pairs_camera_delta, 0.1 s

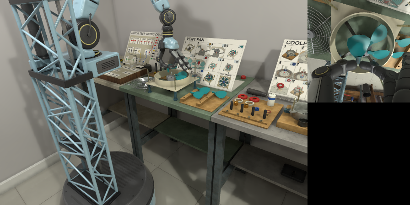R 87 -204 1233, 4 93 35, 84 16 -52, 4, tips 0 -16 158, 30 118 162, 0 11 160, -30 121 160. Camera 1322, -8 -89 -45

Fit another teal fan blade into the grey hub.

position x=+10 y=-7 z=+22 rotation rx=-0.5 ry=-12.9 rz=-6.7 grip=-4 thumb thumb_x=+0 thumb_y=+4 thumb_z=-2 index index_x=+0 index_y=+0 index_z=+0 middle middle_x=+0 middle_y=-7 middle_z=-3 ring ring_x=+0 ring_y=+0 ring_z=+0
